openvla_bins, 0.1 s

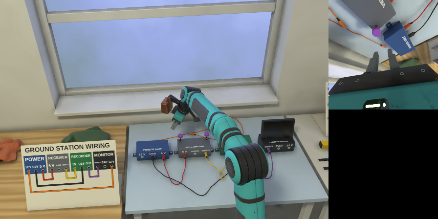R 53 82 1723, -32 65 68, -41 55 -72, 26. Camera 1253, -3 -80 -59

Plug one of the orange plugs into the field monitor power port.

113 128 140 127 108 115 60
